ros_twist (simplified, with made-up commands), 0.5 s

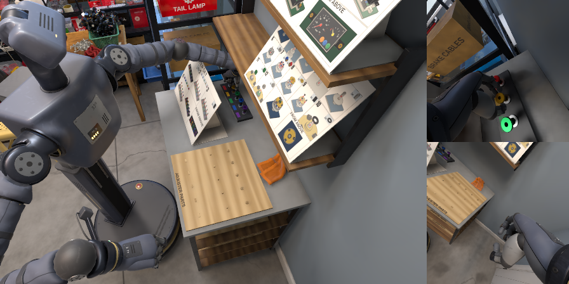R 442 -300 352, 0 0 -100, 76 65 0, 11, tips 17 28 107, 17 66 108, 6 43 74, -10 40 66, -21 39 60. L 416 696 69, 10 -10 -99, 69 -71 14, 30, tips 15 -24 124, 23 -69 125, 7 -69 125, -10 -40 66, -21 -39 60. Base. Camera 661 -401 1082, -19 55 -81, 95 31 -1

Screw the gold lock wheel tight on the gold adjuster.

right_twist: {linear: {x: 0.000, y: 0.000, z: 0.000}, angular: {x: 0.00, y: 0.00, z: 0.00}}
right_gripper: {position: 0.012}
right_thumb: {thumb_x: 0.000, thumb_y: 0.000, thumb_z: 0.000}
right_index: {index_x: 0.000, index_y: 0.000, index_z: 0.000}
right_middle: {middle_x: 0.000, middle_y: 0.000, middle_z: 0.000}
right_ring: {ring_x: 0.000, ring_y: 0.000, ring_z: 0.000}
right_little: {little_x: 0.000, little_y: 0.000, little_z: 0.000}
left_twist: {linear: {x: -0.001, y: 0.001, z: 0.000}, angular: {x: 0.01, y: -0.01, z: -0.07}}
left_gripper: {position: 0.021}
left_thumb: {thumb_x: 0.000, thumb_y: -0.009, thumb_z: 0.000}
left_index: {index_x: 0.000, index_y: 0.005, index_z: 0.000}
left_middle: {middle_x: 0.000, middle_y: 0.010, middle_z: 0.000}
left_ring: {ring_x: 0.000, ring_y: 0.000, ring_z: 0.000}
left_little: {little_x: 0.000, little_y: 0.000, little_z: 0.000}
cmd_vel: {linear: {x: 0.000, y: 0.000}, angular: {z: 0.000}}
